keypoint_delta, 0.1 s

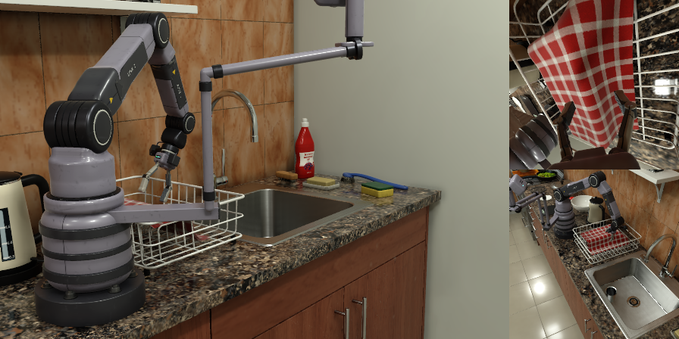R -261 347 1477, -33 87 -38, 55 50 67, 65. Camera 1381, 0 19 98, 100 2 0

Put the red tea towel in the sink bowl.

R494519491
